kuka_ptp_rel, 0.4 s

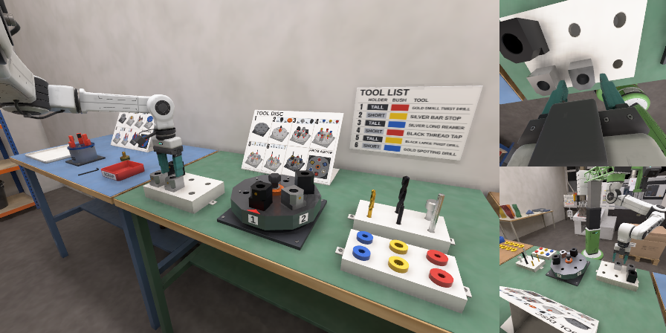R joints -32 74 101 99 -73 -82 -29, 737 -158 116, 0 0 -100, -65 -76 0, 63. Torso joints 555. Base. Camera -59 -325 415, 92 -13 -36, -16 -99 -4

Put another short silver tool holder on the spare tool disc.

PTP_REL {A1 0.16, A2 0.11, A3 0.30, A4 -0.19, A5 -0.08, A6 0.36, A7 -0.05}
